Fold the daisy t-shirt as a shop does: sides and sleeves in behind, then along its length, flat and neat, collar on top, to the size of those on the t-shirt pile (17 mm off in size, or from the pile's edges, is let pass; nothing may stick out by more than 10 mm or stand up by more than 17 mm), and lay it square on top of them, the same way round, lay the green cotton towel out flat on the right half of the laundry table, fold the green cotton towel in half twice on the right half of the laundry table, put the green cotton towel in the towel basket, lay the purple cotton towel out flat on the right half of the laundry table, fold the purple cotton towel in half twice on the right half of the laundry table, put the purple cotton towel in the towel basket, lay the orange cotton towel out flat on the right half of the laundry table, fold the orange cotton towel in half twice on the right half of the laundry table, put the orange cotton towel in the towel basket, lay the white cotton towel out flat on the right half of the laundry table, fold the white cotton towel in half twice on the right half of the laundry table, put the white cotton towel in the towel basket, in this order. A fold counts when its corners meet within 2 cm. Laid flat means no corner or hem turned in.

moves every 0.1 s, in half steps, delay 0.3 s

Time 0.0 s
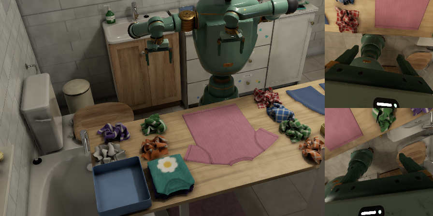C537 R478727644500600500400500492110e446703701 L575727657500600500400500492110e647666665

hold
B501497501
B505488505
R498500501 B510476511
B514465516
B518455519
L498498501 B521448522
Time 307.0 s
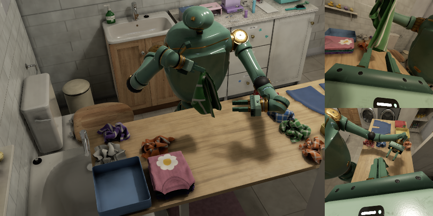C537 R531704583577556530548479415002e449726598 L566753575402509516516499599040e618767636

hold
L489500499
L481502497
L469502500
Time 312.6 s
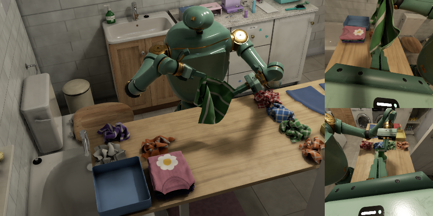C537 R532711581584548525538480410002e446734599 L568739584412546487492511599002e631765642

R503548497509504489500 L532448516493486469500
R504548499509506489500 L524450512495486468500e519420495
R506546500511506489500 L517450510495484468500
R511544501511504489500 L510452507495486468500
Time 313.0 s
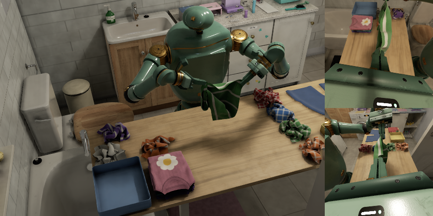C537 R533721580588540525534483407002e443745602 L577729588428564476484519597002e642749642

R522544506511502487500 L505452509494488471500
R530542512511502487500 L501456510495488474500
R535538513509502489500e511540516 L500460508495488476500
R537534514508502492500 L500460506496490478500
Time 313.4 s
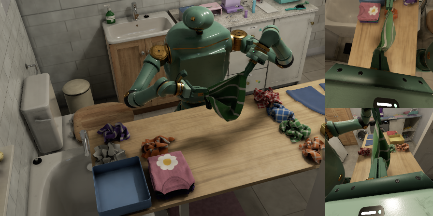C537 R535731580592530524529488405002e441756606 L581718590448578466479527594002e645732641

R541532513508502492500 L498462509497490480500
R541528511508502492500 L498466509497490482500
R534524509506502492500 L500472506496492485500
R522518506505502496500 L501478504497496490500
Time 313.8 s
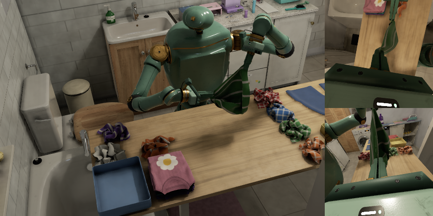C537 R543739583595520525527492404002e444765609 L581710591465585461477533592002e643716641

R511510503502502499500 L501486504499498496500
hold
L503494503498500501500
hold
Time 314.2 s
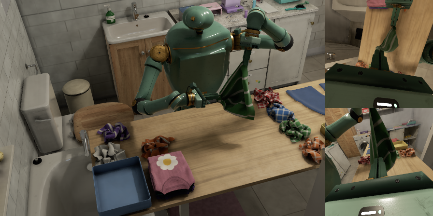C537 R550743584596513525526495403002e449772611 L580706592475587458476537590002e641706642

R498506501499500504540
R498506499499500504540
R496502499499500502538
hold
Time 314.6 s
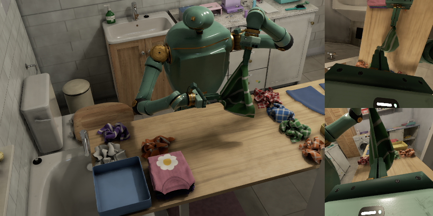C537 R550743584596513524525494403002e450772612 L580706592476587458477537590002e641706643

hold
R496500501
R491502498
R482506497
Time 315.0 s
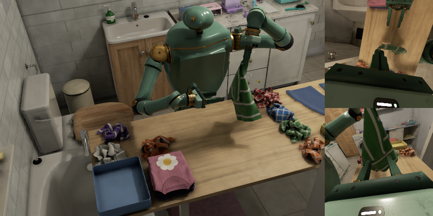C537 R550743584596514524525494403045e449772612 L581705592475587457476537590002e641705643

R471512494
R466516491
R466514491
R478510496
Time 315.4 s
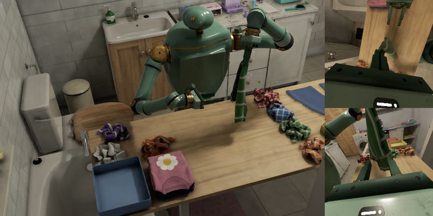C537 R547745583596514524525494403045e448772612 L581705592475587457476537590002e641705643

hold
hold
hold
hold
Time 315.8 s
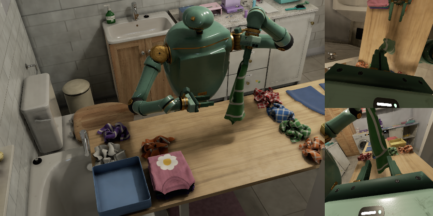C537 R541747582596514524525494403045e444773615 L581705592475587457476537590002e641706643

hold
hold
hold
hold
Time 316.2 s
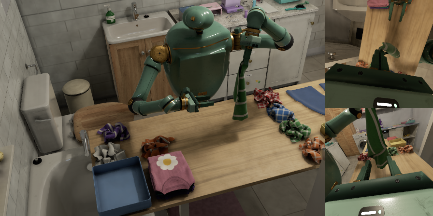C537 R541747582596514524525494403045e444773615 L581705592475587457476537590002e641706643

hold
hold
hold
hold
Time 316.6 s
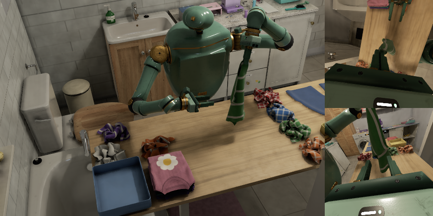C537 R541747582596514524525494403045e444773615 L581705592475587457476537590002e641706643

hold
hold
hold
hold
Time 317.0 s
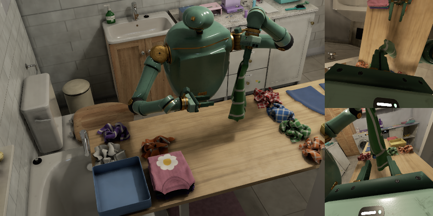C537 R541747582596514524525494403045e444773615 L581705592475587457476537590002e641706643

hold
hold
hold
hold
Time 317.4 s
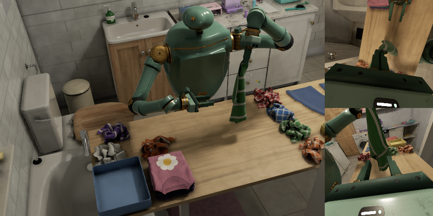C537 R541747582596514524525494403045e444773615 L581705592475587457476537590002e641706643

hold
hold
hold
hold
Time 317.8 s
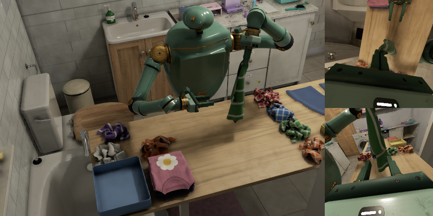C537 R541747582596514524525494403045e444773615 L581705592475587457476537590002e641706643

hold
hold
hold
hold
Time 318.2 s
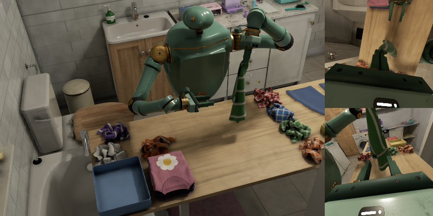C537 R541747582596514524525494403045e444773615 L581705592475587457476537590002e641706643

hold
hold
hold
hold
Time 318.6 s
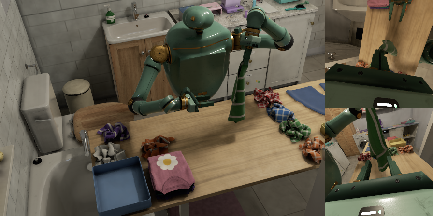C537 R541747582596514524525494403045e444773615 L581705592475587457476537590002e641706643

hold
hold
hold
hold
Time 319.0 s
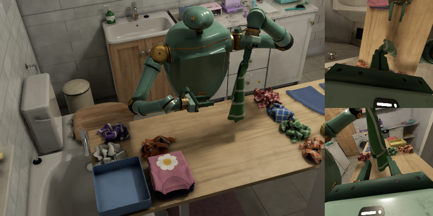C537 R541747582596514524525494403045e444773615 L581705592475587457476537590002e641706643

hold
hold
hold
hold
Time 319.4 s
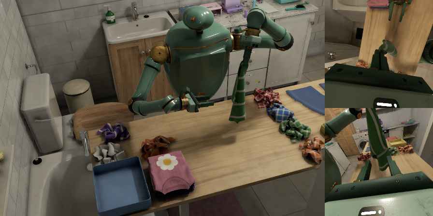C537 R541747582596514524525494403045e444773615 L581705592475587457476537590002e641706643

hold
hold
hold
hold
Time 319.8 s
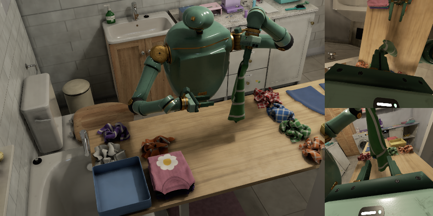C537 R541747582596514524525494403045e444773615 L581705592475587457476537590002e641706643

hold
hold
hold
hold
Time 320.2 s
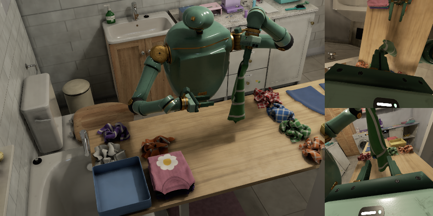C537 R541747582596514524525494403045e444773615 L581705592475587457476537590002e641706643

hold
hold
hold
hold
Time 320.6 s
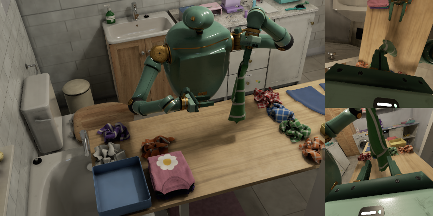C537 R541747582596514524525494403045e444773615 L581705592475587457476537590002e641706643

hold
hold
hold
hold
hold
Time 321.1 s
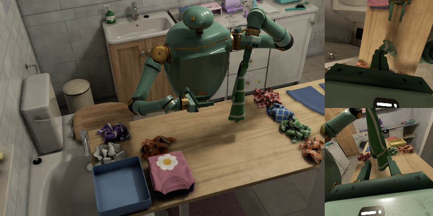C537 R541747582596514524525494403045e444773615 L581705592475587457476537590002e641706643

hold
hold
hold
hold
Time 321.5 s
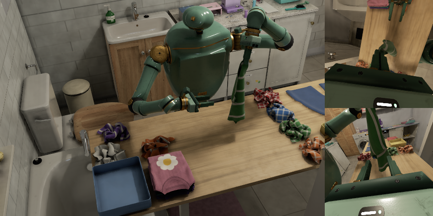C537 R541747582596514524525494403045e444773615 L581705592475587457476537590002e641706643

hold
hold
hold
hold
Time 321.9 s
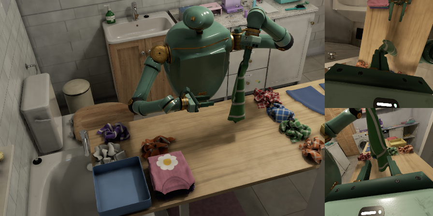C537 R541747582596514524525494403045e444773615 L581705592475587457476537590002e641706643

hold
hold
hold
hold
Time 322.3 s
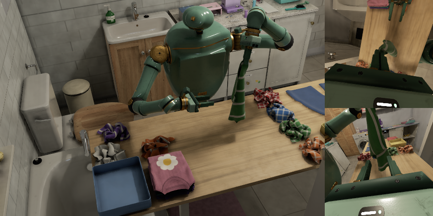C537 R541747582596514524525494403045e444773615 L581705592475587457476537590002e641706643

hold
hold
hold
hold
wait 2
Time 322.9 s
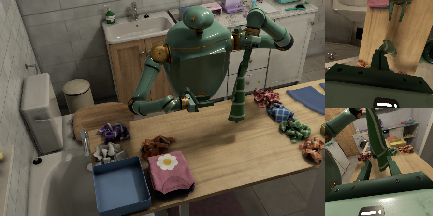C537 R541747582596514524525494403045e444773615 L581705592475587457476537590002e641706643

hold
hold
hold
hold
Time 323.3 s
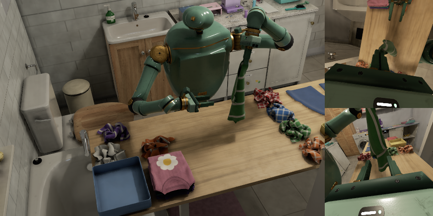C537 R541747582596514524525494403045e444773615 L581705592475587457476537590002e641706643

hold
hold
hold
hold
hold
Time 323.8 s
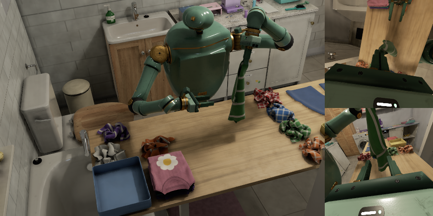C537 R541747582596514524525494403045e444773615 L581705592475587457476537590002e641706643

hold
hold
hold
hold
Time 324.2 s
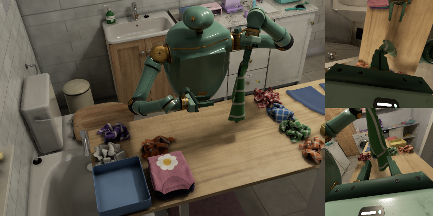C537 R541747582596514524525494403045e444773615 L581705592475587457476537590002e641706643

R500498500501500502500 L499498498497508497500
R502496501499500504500 L501498496496516493500
R507496502498500507500 L503498495495524489500
R507496502498500507500 L503500497494528485500
R507496504498500507500 L503500495493532483500
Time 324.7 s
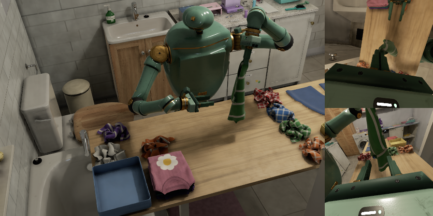C537 R541747582596515524525495403045e444773615 L581705592475587457481539590002e641706643

R505494505498502509500 L501500496492532486500
R507494504498502509500 L501498496492532486500
R510494506498500509500 L501498496493534483500e498496501
R510494506498500507500 L500498494494534485500
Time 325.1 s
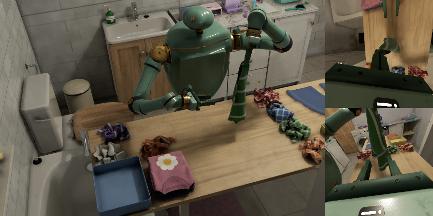C537 R543746582595521523525495403045e444769612 L581705590475588459508544589002e639708640

R507494504498500507500 L500498494492532486500e498494501
R507494502498500509500 L500500494492532486500e498494501
R507492502496500509500 L502498493492532486500
R509494504496500509500 L503498495494534485500e495498497
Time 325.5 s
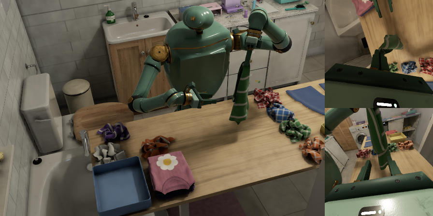C537 R545745583594526523525495403045e445767610 L581705589475588461531546583002e638707640

R509496504498500507500 L503500495493532483500e498496501
R507494504498502507500 L503498495491532484500
R507494504498502509500 L501498496492534486500e495496497
R507494504498500509500 L500500494494534485500
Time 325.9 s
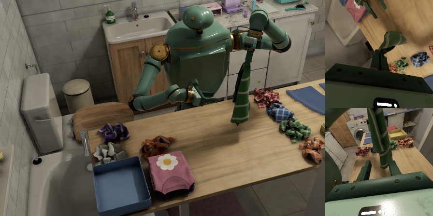C537 R547744583592533522526495403045e446763608 L582705588475589462555545570002e637707640

R509494504498500509500 L502500493494532485500e495498497
R509494504498500507500 L502500493492532486500e495494497
R507494504498500507500 L503496495492530486500
R505492505498500507500 L501496498494526487500e499494502
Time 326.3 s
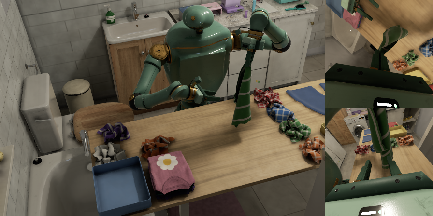C537 R548743584590539522525495403045e447760606 L582705586476590463575541551002e636706639

R503494503 L499500498495518491500
R502496501499500502500
hold
L501498502500502500500
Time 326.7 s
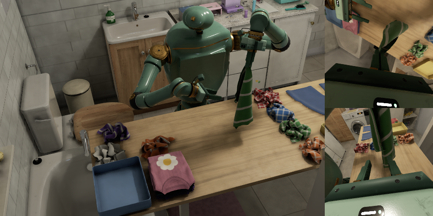C537 R550742584588543521525495403045e448757603 L583705585477591464588535533002e635705639

hold
hold
hold
hold
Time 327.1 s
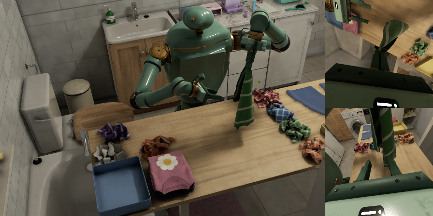C537 R550742584587544521526495403045e449756603 L583705584477590464589535530002e635705639

hold
hold
hold
hold
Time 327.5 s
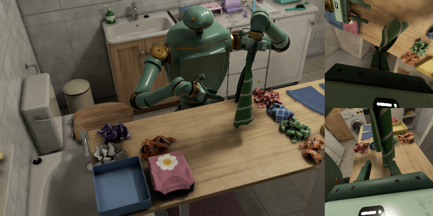C537 R550742584587544521526495403045e449756603 L583705584477590464589535530002e635705639

hold
hold
hold
hold
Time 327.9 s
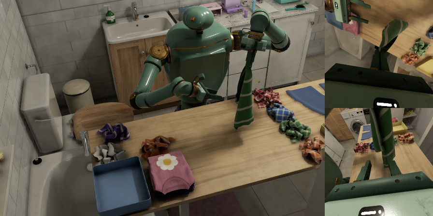C537 R550742584587544521526495403045e449756603 L583705584477590464589535530002e635705639

hold
hold
hold
hold
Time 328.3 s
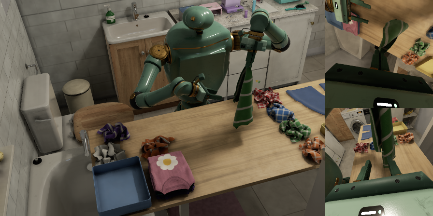C537 R550742584587544521526495403045e449756603 L583705584477590464589535530002e635705639

hold
hold
hold
hold
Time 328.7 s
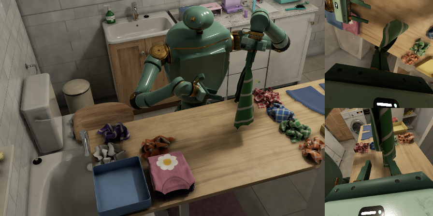C537 R550742584587544521526495403045e449756603 L583705584477590464589535530002e635705639

hold
hold
hold
hold
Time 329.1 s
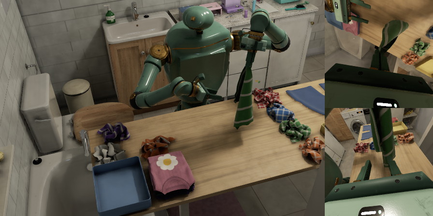C537 R550742584587544521526495403045e449756603 L583705584477590464589535530002e635705639

hold
hold
hold
hold
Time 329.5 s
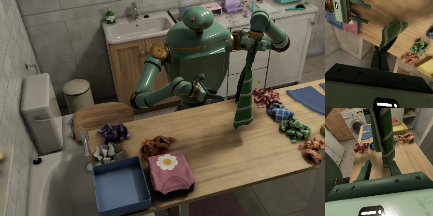C537 R550742584587544521526495403045e449756603 L583705584477590464589535530002e635705639

hold
hold
hold
hold
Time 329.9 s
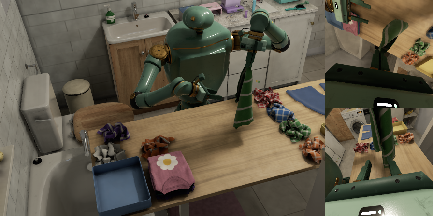C537 R550742584587544521526495403045e449756603 L583705584477590464589535530002e635705639

hold
hold
R510504497502496499495
R521510494502490499500
R533514493502482499500
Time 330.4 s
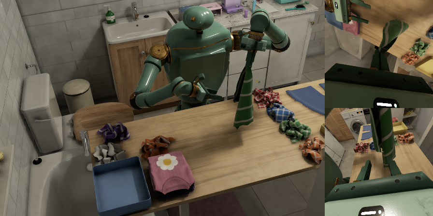C537 R550742584587544521526495403045e449756603 L583705584477590464589535530002e635705639

R540518493504476499500
R543518496504474499500
R543518498504472499500
R544518502504470501500
